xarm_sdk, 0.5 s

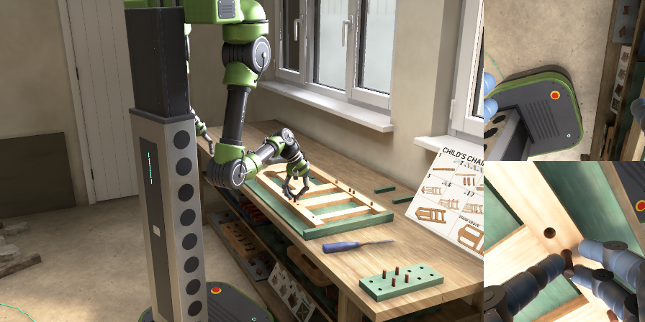R 331 -193 63, -2 9 -100, -69 72 8, 7, tips 0 -8 145, 12 20 147, -12 11 146. L 276 401 114, 0 0 -100, 94 -35 -1, 111, tips 0 65 146, 12 -63 147, -12 -63 147. Base. Camera -853 -1361 774, 59 74 -32, 78 -63 -3
right.set_servo_cartesian([331.0, -192.7, 62.8, 175.7, 2.7, -136.6])
right.set_gripper_position(44)
right.move_thumb(0.0, -8.1, 145.4)
right.move_index(11.5, 20.0, 146.6)
right.move_middle(-11.5, 11.0, 146.3)
left.set_servo_cartesian([275.7, 400.5, 114.4, -179.7, -0.1, 69.3])
left.set_gripper_position(748)
left.move_thumb(0.0, 64.9, 145.6)
left.move_index(11.5, -63.1, 146.7)
left.move_middle(-11.5, -63.2, 146.8)
base.move(0.0, 0.0, 0.0)

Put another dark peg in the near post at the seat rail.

right.set_servo_cartesian([331.6, -193.3, 52.9, 175.7, 2.7, -136.7])
right.set_gripper_position(0)
right.move_thumb(0.0, -2.6, 143.0)
right.move_index(11.5, 19.5, 146.7)
right.move_middle(-11.5, 3.4, 143.2)
left.set_servo_cartesian([275.9, 400.3, 114.4, -179.6, -0.2, 69.3])
left.move_thumb(0.0, 64.9, 145.7)
left.move_index(11.5, -63.3, 147.0)
left.move_middle(-11.5, -62.9, 146.5)
base.move(0.1, -0.2, 0.0)
